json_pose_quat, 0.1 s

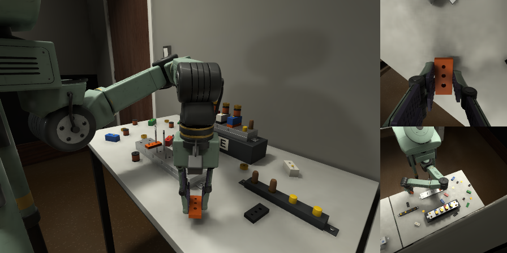R 400 -282 899, 1 -1 -100, 71 -70 1, 25. Base. Camera 170 -522 1175, 63 71 -32, 75 -66 1
{"arm": {"position": [0.400, -0.282, 0.899], "rotation": [0.005, 0.923, 0.386, 0.001], "gripper": 0.025}, "base": [0.000, 0.000, 0.000]}

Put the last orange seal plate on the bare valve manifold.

{"arm": {"position": [0.416, -0.255, 0.926], "rotation": [-0.001, 0.832, 0.555, 0.000], "gripper": 0.013}}
